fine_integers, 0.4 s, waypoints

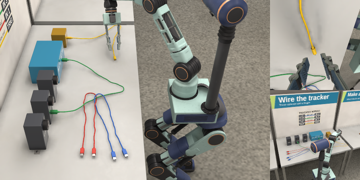R 396 -257 931, -8 53 -84, -99 -14 0, 36. Base. Camera 365 1360 1988, -4 -76 -65, -100 4 2
39643,-25721,93072,-20419,17742,5984,3579,0,0,0

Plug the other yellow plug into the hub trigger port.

39348,-24332,88478,-20322,17828,5971,3580,-1,3,1
